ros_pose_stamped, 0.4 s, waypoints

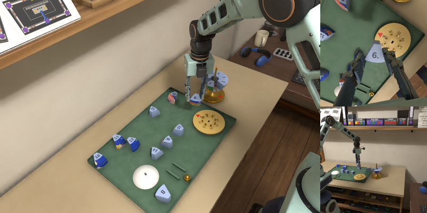R 518 -169 172, 0 1 -100, -68 -73 0, 44. Base. Camera 198 425 791, 45 -53 -72, -78 -63 -3
pose: {position: {x: 0.5185, y: -0.1688, z: 0.1722}, orientation: {x: -0.930, y: 0.367, z: 0.003, w: 0.003}}
gripper: {position: 0.0436}
base: {forward: 0.0000, left: 0.0000, turn_left: 0.000}

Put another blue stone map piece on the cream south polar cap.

pose: {position: {x: 0.5578, y: -0.2760, z: 0.1713}, orientation: {x: -0.755, y: 0.656, z: 0.001, w: 0.000}}
gripper: {position: 0.0338}
base: {forward: 0.0002, left: 0.0000, turn_left: 0.001}
